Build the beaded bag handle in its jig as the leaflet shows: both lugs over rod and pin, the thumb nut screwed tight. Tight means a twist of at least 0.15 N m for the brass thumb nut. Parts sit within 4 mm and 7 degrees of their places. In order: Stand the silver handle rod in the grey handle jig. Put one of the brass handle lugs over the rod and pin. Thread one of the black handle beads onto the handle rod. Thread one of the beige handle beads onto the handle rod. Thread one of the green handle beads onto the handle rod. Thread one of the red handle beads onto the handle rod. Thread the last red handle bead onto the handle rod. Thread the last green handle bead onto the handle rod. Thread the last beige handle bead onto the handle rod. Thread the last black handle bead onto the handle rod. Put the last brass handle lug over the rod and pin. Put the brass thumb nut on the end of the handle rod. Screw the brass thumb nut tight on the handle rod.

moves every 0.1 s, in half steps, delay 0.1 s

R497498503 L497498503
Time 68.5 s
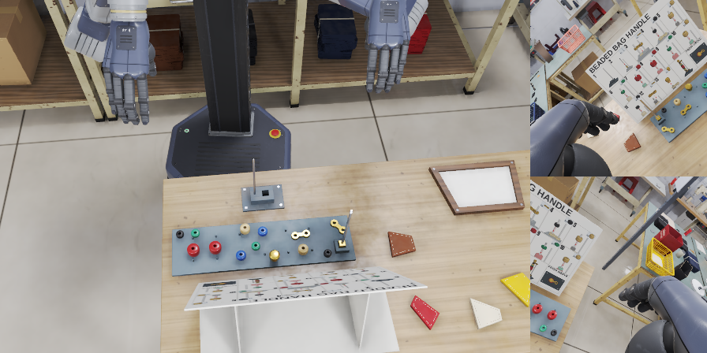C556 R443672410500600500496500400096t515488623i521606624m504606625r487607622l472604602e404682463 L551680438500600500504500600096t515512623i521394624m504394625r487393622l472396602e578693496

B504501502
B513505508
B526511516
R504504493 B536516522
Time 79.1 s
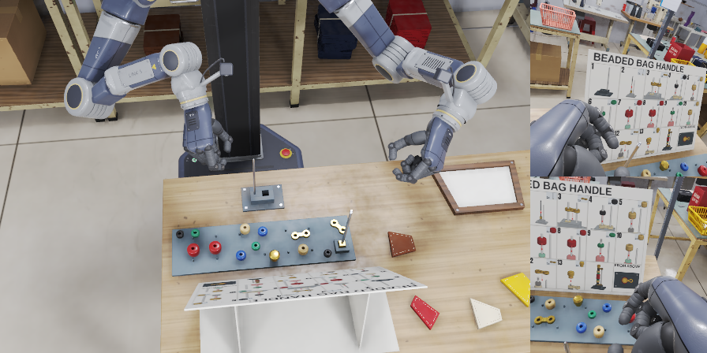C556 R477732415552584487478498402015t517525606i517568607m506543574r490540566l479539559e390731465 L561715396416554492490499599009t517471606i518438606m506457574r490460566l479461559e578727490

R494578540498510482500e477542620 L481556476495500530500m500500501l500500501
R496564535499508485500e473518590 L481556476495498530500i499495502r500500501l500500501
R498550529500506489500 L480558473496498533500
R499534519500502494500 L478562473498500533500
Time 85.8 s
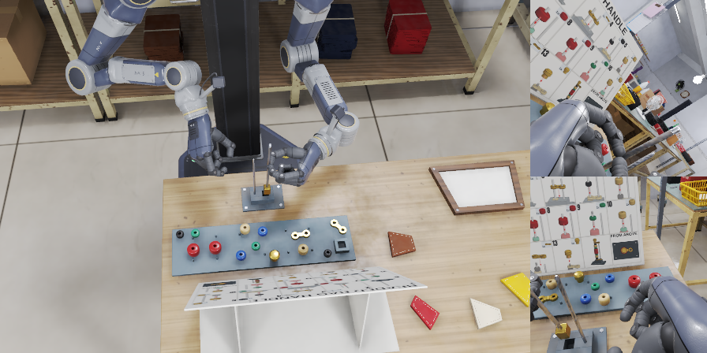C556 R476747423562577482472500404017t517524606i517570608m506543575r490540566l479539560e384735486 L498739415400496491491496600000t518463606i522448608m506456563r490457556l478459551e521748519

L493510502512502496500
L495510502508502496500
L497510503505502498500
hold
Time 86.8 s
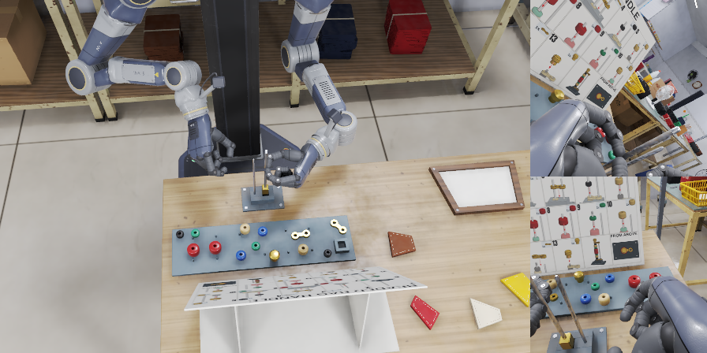C556 R476747423562577482472500404017t517524606i517570608m506543575r490540566l479539560e384735486 L496742415400499492493489599000t518463606i522448608m506456563r490457556l478459551e521748519

L500502500t504490495i500509494
L500504500
L499506502
L499506502i502508495
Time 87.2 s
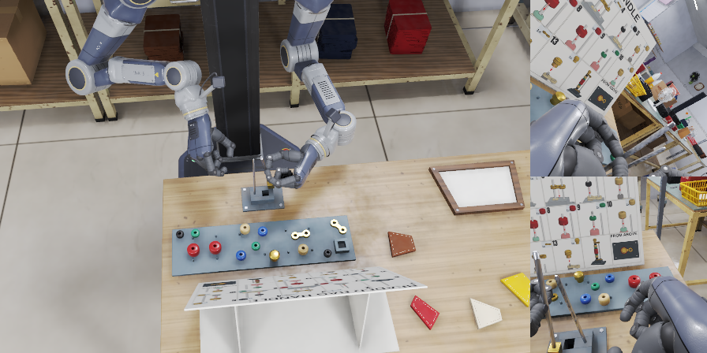C556 R476747423562577482472500404017t517524606i517570608m506543575r490540566l479539560e384735486 L496743415400500491491490599000t519463606i519448608m506456563r490457556l478459551e521748520

L501508503
L499498502
hold
hold
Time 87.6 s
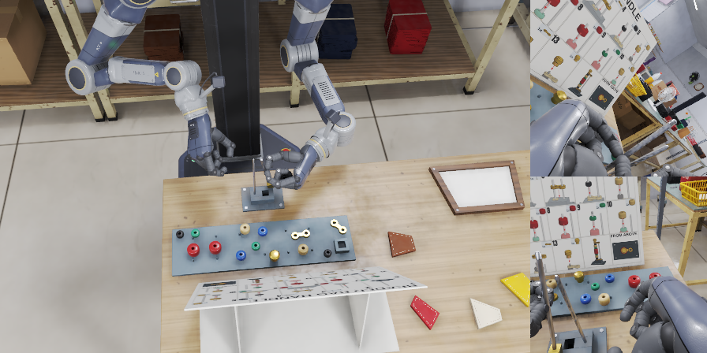C556 R476747423562577482472500404017t517524606i517570608m506543575r490540566l479539560e384735486 L496743415400500491491490599000t521463607i519448608m506456563r490457556l478459551e521748520

hold
L501498503
Lt500491495
hold
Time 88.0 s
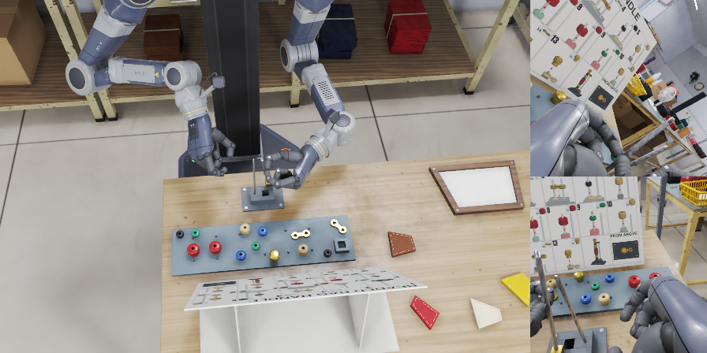C556 R476747423562577482472500404017t517524606i517570608m506543575r490540566l479539560e384735486 L496743415400500491491490599000t521463607i519448608m506456563r490457556l478459551e521748520

L501496503
L501490503
L501488503
hold
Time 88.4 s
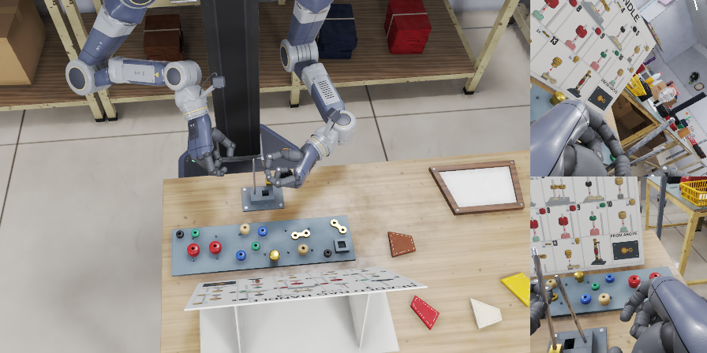C556 R476747423562577482472500404017t517524606i517570608m506543575r490540566l479539560e384735486 L496742415400500491491490599000t521463607i519448608m506456563r490457556l478459551e521748520

Lt499491495
hold
hold
L500500500496498500500
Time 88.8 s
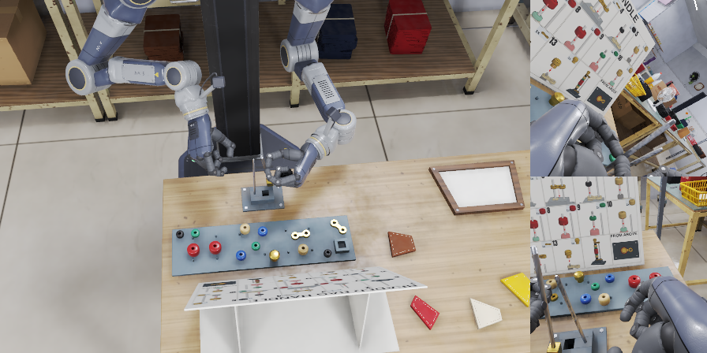C556 R476747423562577482472500404017t517524606i517570608m506543575r490540566l479539560e384735486 L496741415400500491491490599000t521463607i519448608m506456563r490457556l478459551e521748520

L500500500488496504500
L499500502479496509500
L499500502474494512500
L499500502477494511500
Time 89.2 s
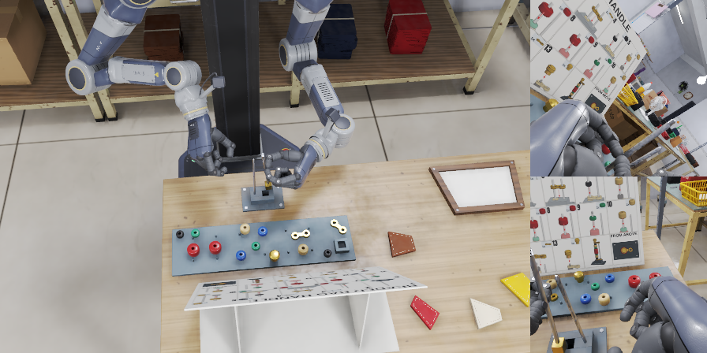C556 R476747423562577482472500404017t517524606i517570608m506543575r490540566l479539560e384735486 L496741415401493488488503599000t521463607i519448608m506456563r490457556l478459551e520747521

L500502500482494508500
L500502500488496504500
L501500503495498502500t498491494
hold
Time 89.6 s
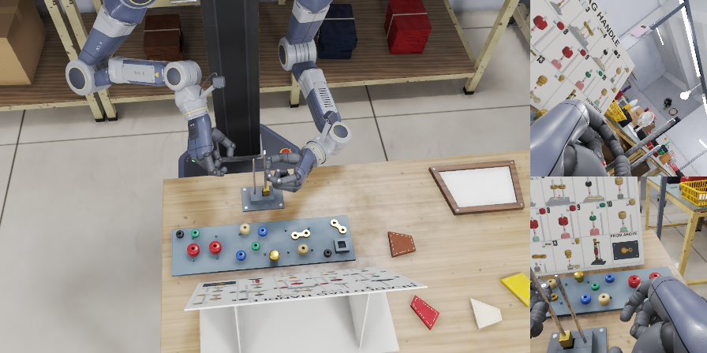C556 R476747423562577482472500404017t517524606i517570608m506543575r490540566l479539560e384735486 L496742414402488486485512598000t520463607i519448608m506456563r490457556l478459551e520747521

hold
L499498502
L499500504
L498500506
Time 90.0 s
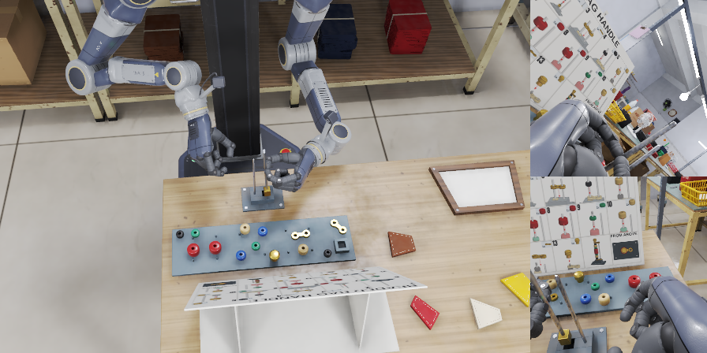C556 R476747423562577482472500404017t517524606i517570608m506543575r490540566l479539560e384735486 L496742415402488486484512598000t520463607i519448608m506456563r490457556l478459551e519747521

L498500506
L496500505
hold
hold
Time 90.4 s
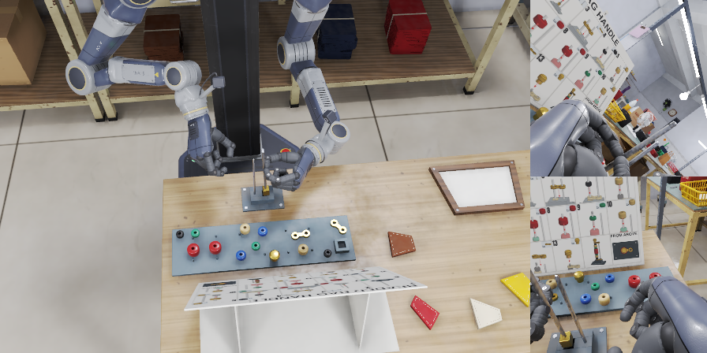C556 R476747423562577482472500404017t517524606i517570608m506543575r490540566l479539560e384735486 L495742415402488486484512598000t520463607i519448608m506456563r490457556l478459551e519747522

hold
L500498504
L498500506
L498502506
L499504504
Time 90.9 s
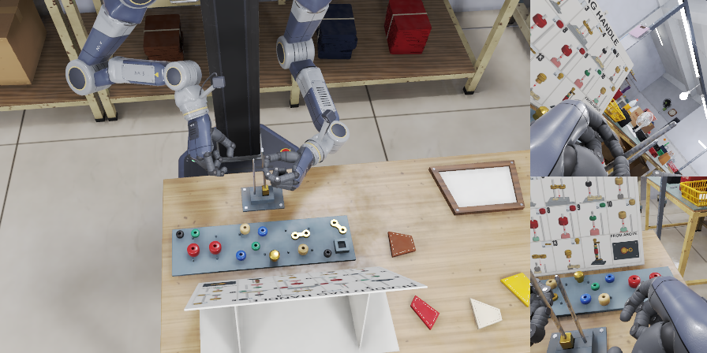C556 R476747423562577482472500404017t517524606i517570608m506543575r490540566l479539560e384735486 L495742416402488486485512598000t520463607i519448608m506456563r490457556l478459551e518747522

L499504502
L502506501
L499498502
L499498502
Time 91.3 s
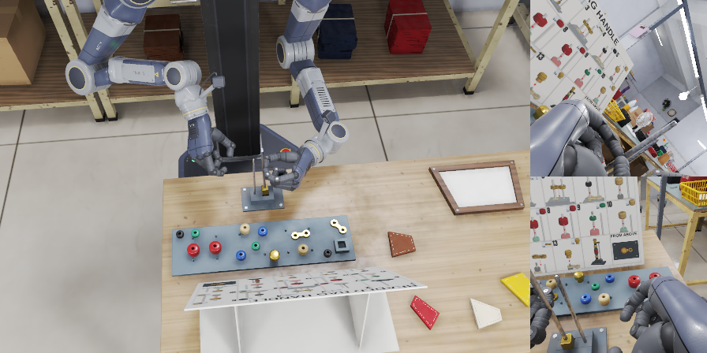C556 R476747423562577482472500404017t517524606i517570608m506543575r490540566l479539560e384735486 L495742416402488486485512598000t520463606i519448608m506456563r490457556l478459551e518747522

L499500502
Lt498491495i502509494
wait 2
L499498502
hold
L501498503500504500500
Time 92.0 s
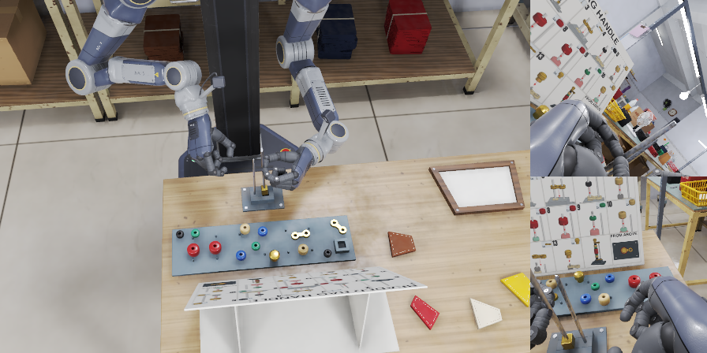C556 R476747423562577482472500404017t517524606i517570608m506543575r490540566l479539560e384735486 L495742416402488486485512598000t519463606i519448608m506456563r490457556l478459551e518747522

L504498501500506500500
hold
hold
hold
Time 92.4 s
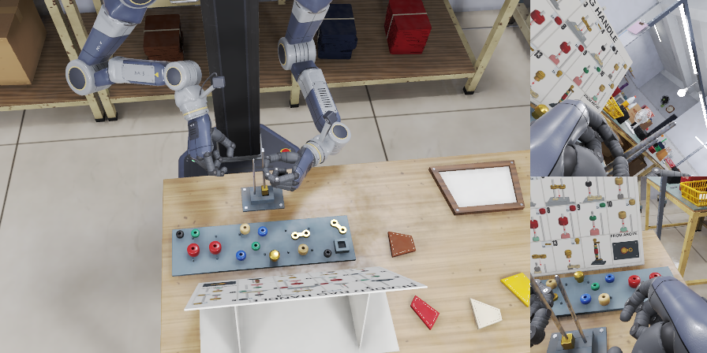C556 R476747423562577482472500404017t517524606i517570608m506543575r490540566l479539560e384735486 L495742416401488488487512598000t519463607i519448608m506456563r490457556l478459551e519747521

L501496503
L501494503
L502494501500504500500
L504498500500508500500
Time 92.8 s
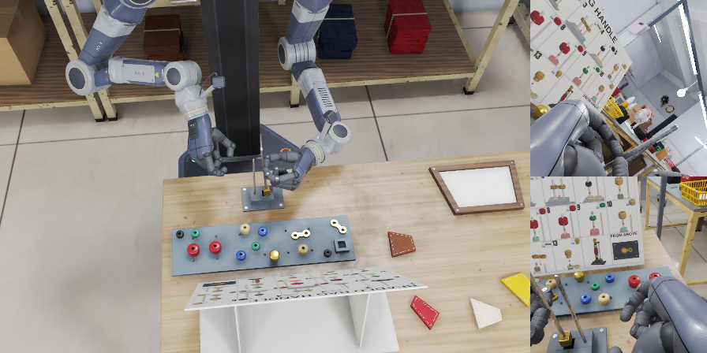C556 R476747423562577482472500404017t517524606i517570608m506543575r490540566l479539560e384735486 L495741416401488490488512599000t518463606i519448608m506456563r490457556l478459551e520747521

hold
hold
L499498502
hold
hold
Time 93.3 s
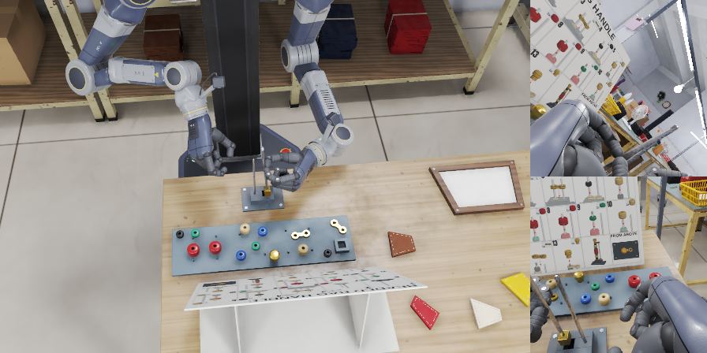C556 R476747423562577482472500404017t517524606i517570608m506543575r490540566l479539560e384735486 L496742416401488492491512599000t518463606i519448608m506456563r490457556l478459551e521748519

L499498504
L495496507
L493496508
L493498508
L495498507
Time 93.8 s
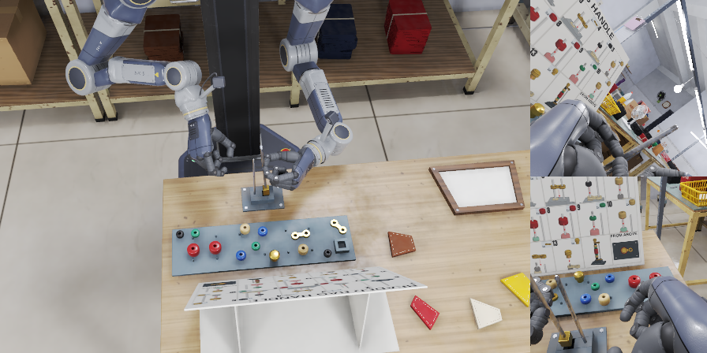C556 R476747423562577482472500404017t517524606i517570608m506543575r490540566l479539560e384735486 L495741417401488492491512599000t518463606i519448608m506456563r490457556l478459551e520747521

hold
hold
hold
L499502502
L501504503
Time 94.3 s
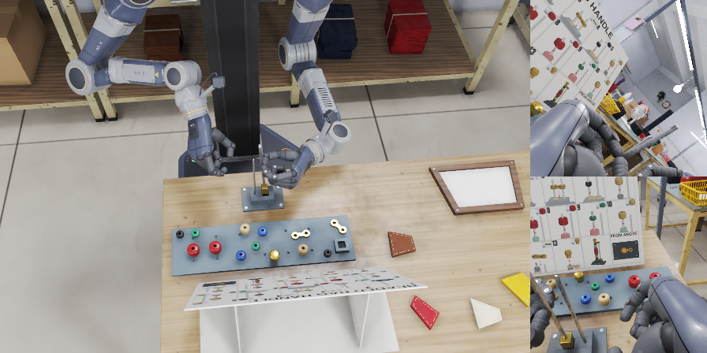C556 R476747423562577482472500404017t517524606i517570608m506543575r490540566l479539560e384735486 L494741417401488492491512599000t518463606i519448608m506456563r490457556l478459551e520747521

L501506503
L502506501
L502504501
L499498502
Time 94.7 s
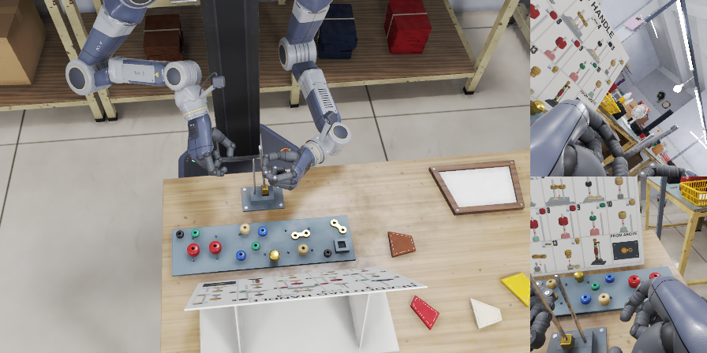C556 R476747423562577482472500404017t517524606i517570608m506543575r490540566l479539560e384735486 L494742417401488492491512599000t518463606i519448608m506456563r490457556l478459551e520747521

L499496502
hold
hold
hold
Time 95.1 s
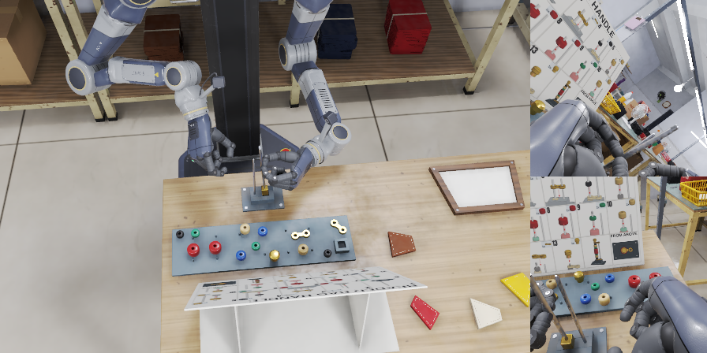C556 R476747423562577482472500404017t517524606i517570608m506543575r490540566l479539560e384735486 L494742417401488492491512599000t518463606i519448608m506456563r490457556l478459551e520747521

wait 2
L499500504
L498500506
L500498506
L500498504
L501500503
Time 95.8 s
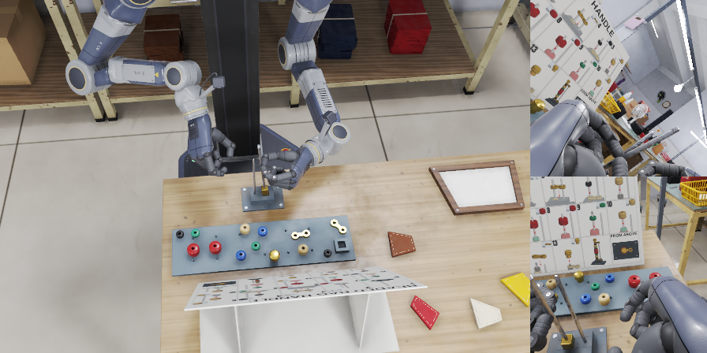C556 R476747423562577482472500404017t517524606i517570608m506543575r490540566l479539560e384735486 L494742418401488492491512599000t518463606i519448608m506456563r490457556l478459551e519747521

L502502501
L503502497
L504502495
L504502495
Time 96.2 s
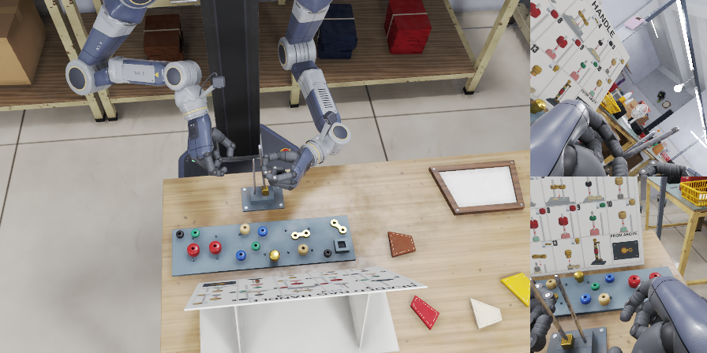C556 R476747423562577482472500404017t517524606i517570608m506543575r490540566l479539560e384735486 L494743417401488492491512599000t518463606i519448608m506456563r490457556l478459551e520747520

L504502495
L507502494
L507504494
L505506498499500497500
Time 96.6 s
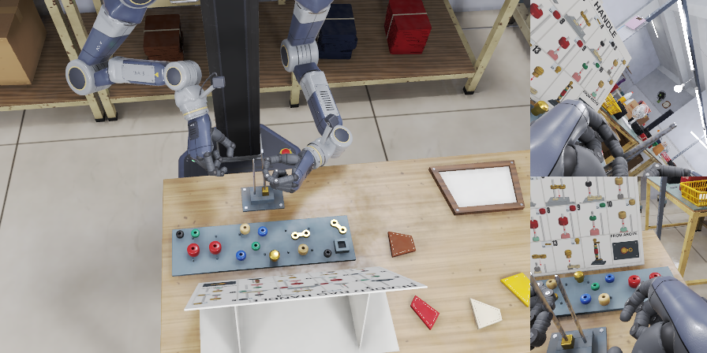C556 R476747423562577482472500404017t517524606i517570608m506543575r490540566l479539560e384735486 L496744416401488492491512599000t518463606i519448608m506456563r490457556l478459551e522748519

L503506499500500496500
L502508501500500496500
L501510503500500496500
L501510503500498494500
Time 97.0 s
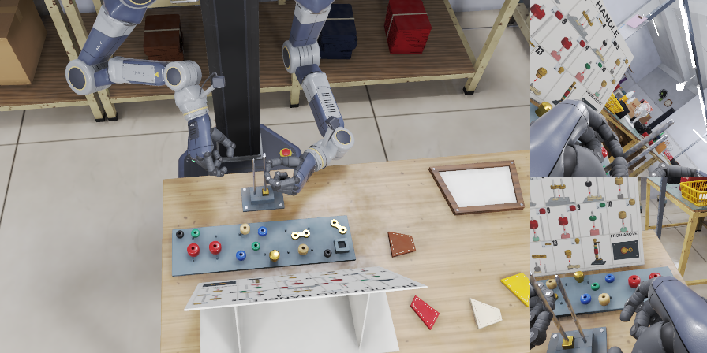C556 R476747423562577482472500404017t517524606i517570608m506543575r490540566l479539560e384735486 L496746415401491492491512599000t518463607i519448608m506456563r490457556l478459551e522748519

L501508503500498494500
L502504501500500496500
hold
L499502502
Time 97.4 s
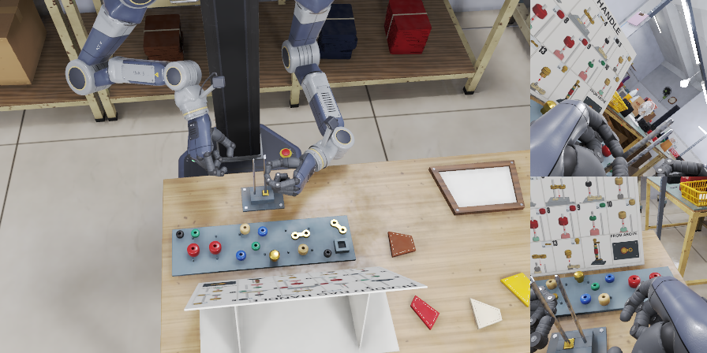C556 R476747423562577482472500404017t517524606i517570608m506543575r490540566l479539560e384735486 L496747415401494491491512599000t518463607i519448608m506456563r490457556l478459551e522748519

hold
L499498502t498492495i502510493
hold
hold
hold
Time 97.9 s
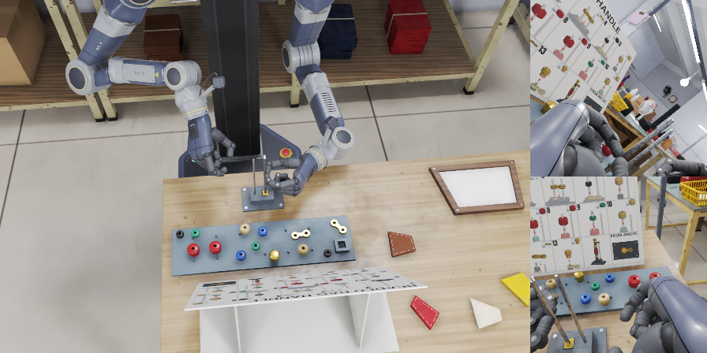C556 R476747423562577482472500404017t517524606i517570608m506543575r490540566l479539560e384735486 L496747415401494492491512599000t518463607i520448608m506456563r490457556l478459551e522748519

Li501509494
L502500501t499496498i500504497
L500502500t501500500i499500500
Lt500502500i499498500
Lt500503500i500497500
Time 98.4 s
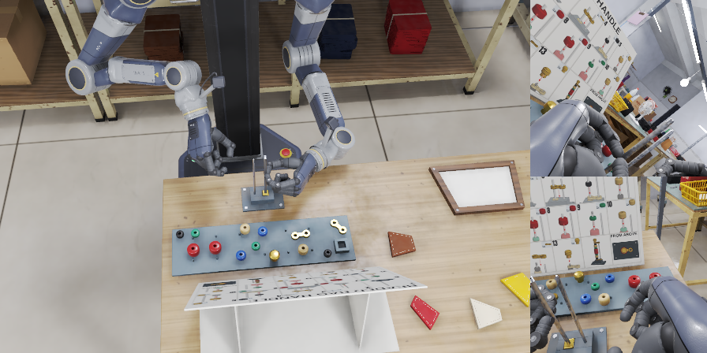C556 R476747423562577482472500404017t517524606i517570608m506543575r490540566l479539560e384735486 L496747415401494492491512599000t519464607i519448608m506456563r490457556l478459551e523748518

Lt499504500i500496500
Lt499509501i499488500m500501504r500501502l500501502
Lt499512501i498485500m500501507r500500504l501502505
Lt499508500m500501507r500501504l500501504
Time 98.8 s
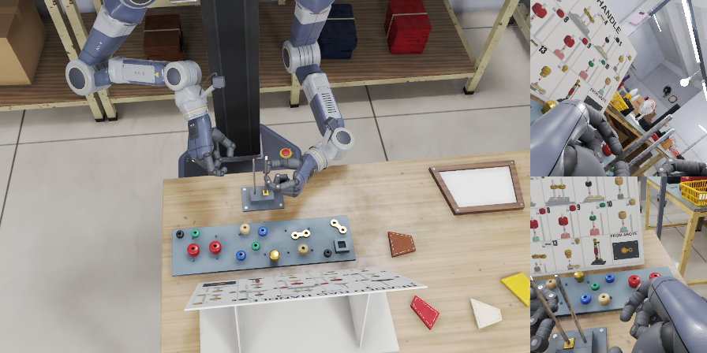C556 R476747423562577482472500404017t517524606i517570608m506543575r490540566l479539560e384735486 L496748415401494492491512599008t518471607i519439608m506456565r490458557l478459552e523748518

Lt500503499m500500506r500502506
Lm500500504l500500502
L501500503i500500499m500500503r500500503
Lr500500502
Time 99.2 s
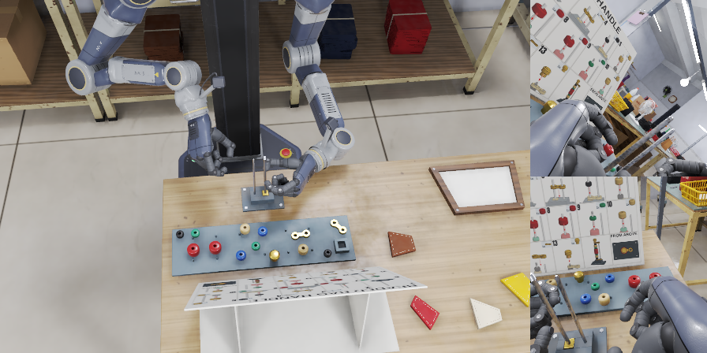C556 R476747423562577482472500404017t517524606i517570608m506543575r490540566l479539560e384735486 L496748415401494492491512599018t517476607i517430608m506457573r490460564l478460556e523748518

L518498504r500500502l500500502
L538494506
R516502510501500503500 L554492509501500498500
R539504523502502505500 L559490513500500494500l501500501
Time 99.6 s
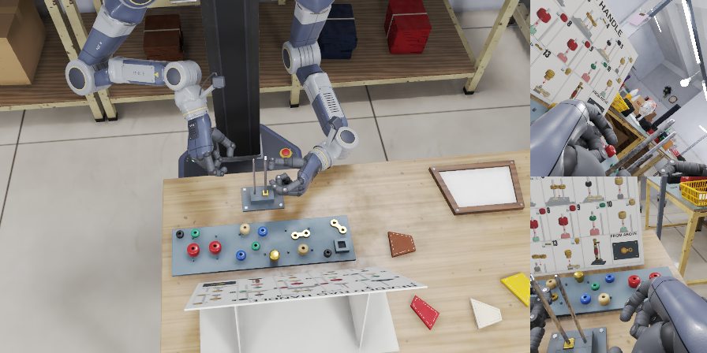C556 R477747423561577482472500404017t517524606i517570608m506543575r490540566l479539560e385736486 L501747416401495492491512599018t517476607i517431607m506457574r490459566l478460558e523748517

R565508537502504507500 L563484519501502485500
R585512546503506510500 L566478529501504475500
R582512543503504510500 L561478531500504472500
R566512529502504507500 L548482526500504477500
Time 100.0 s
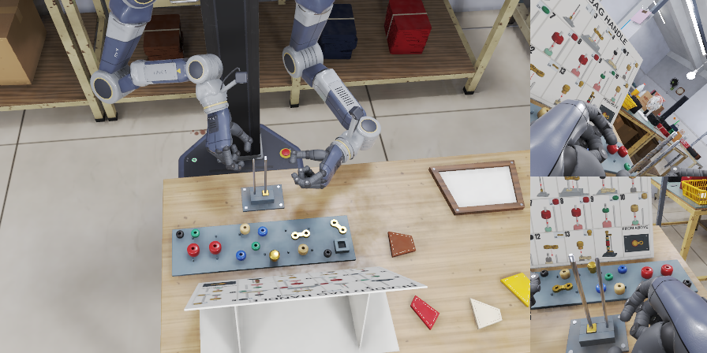C556 R491750431557581482469501405017t517524606i517570608m506543575r490540566l479539560e408747492 L515744420401508493494512599018t517476607i517431607m506457574r490459566l479460559e524748515

R551512517502504507500 L537484520501502481500
R548514515504502508500e620494619 L534486517501502481500
R556516504504504508500e623476590 L541482522501504479500
R573516482503506510500e638462559 L552478526501504475500
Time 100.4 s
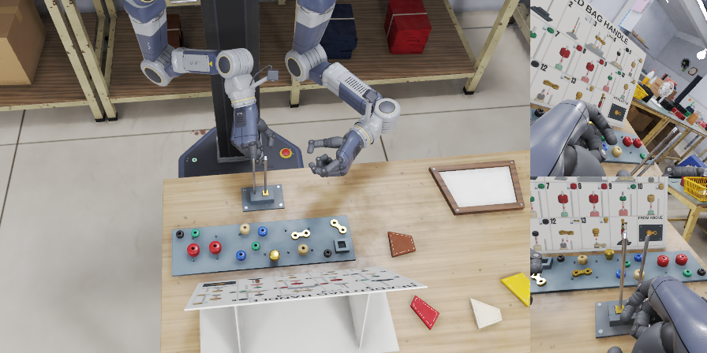C556 R503753435551584483467501406017t517524606i517570608m506543575r490540566l479539560e435746515 L524742425403523494497512599018t517476607i517431607m506457574r490459566l479460559e527749512

R582516462504506512500e641452528 L559476530500504470500
R578516439502506511500e631448493 L563474536502504467500
R569518421502506511500e615448466 L567472539502506465500
R561520414503506510500e600448443 L567472539500506464500
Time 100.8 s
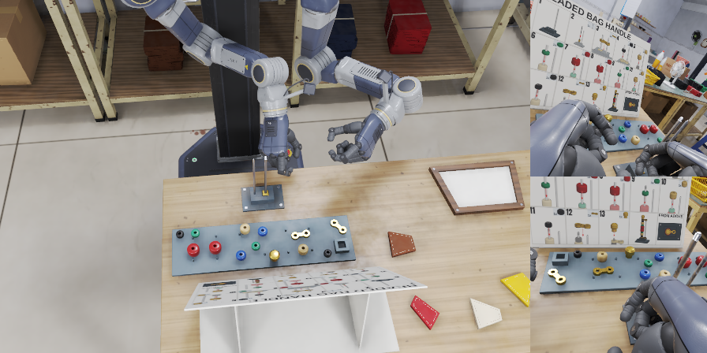C556 R520757425542589484463501407017t517524606i517570608m506543575r490540566l479539560e464735516 L538737432411545497502511599018t517476607i517431607m506457574r490459566l479460559e536748507

R557520410503506510500e589444432 L565472539500504466500
R555522409503506510500e578440422 L565472539502504467500
R549520418501506509500e565436422 L565470537502506465500e570482494
R536514437500504506500e544446433 L566470535500506464500e584476516
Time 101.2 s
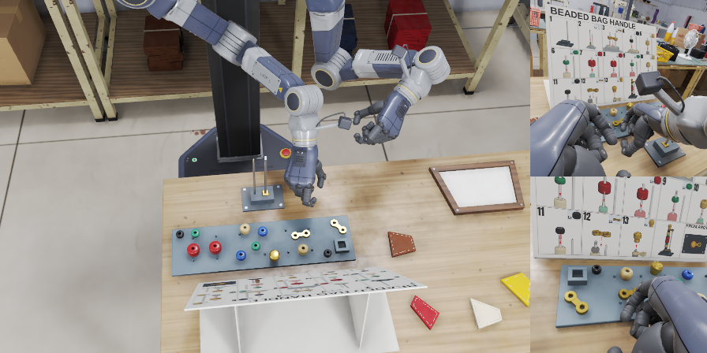C556 R533762406533593486460500409017t517524606i517570608m506543575r490540566l479539560e482721500 L554732440425567500508508599018t517476607i517431607m506457574r490459566l479460559e549746504

R523510460501502503500 L565472537500506464500e586470534
R507506481500502500500 L565474539502504465500e582466539
L563474538502504465500e575462540
L560474539502504467500e567460539
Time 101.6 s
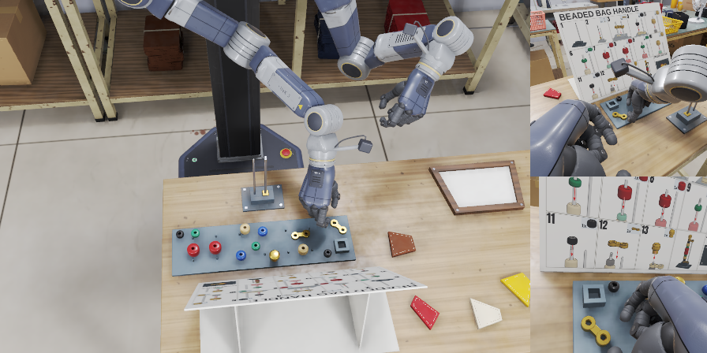C556 R537764398530594486458500409017t517524606i517570608m506543575r490540566l479539560e485717494 L569727448446584504513504599018t517476607i517431607m506457574r490459566l479460559e566738512

L555476535500504470500e553462535
L542482526500504477500e537470526
L525488518500502483500e522480516
L510494508
